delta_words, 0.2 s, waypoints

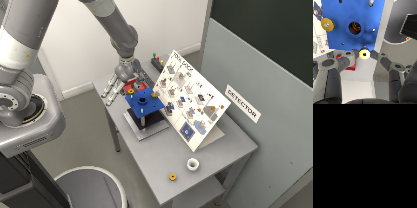R -123 771 763, 0 100 0, -83 0 -56, 23, tips 0 -25 176, 30 126 155, 0 21 178, -30 120 161. Base. Camera 1792, 0 75 66, 100 1 0

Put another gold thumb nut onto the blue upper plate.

R down 8 tipaway 0 close 16t500505498i500500501m500492497r500503497 B500500500
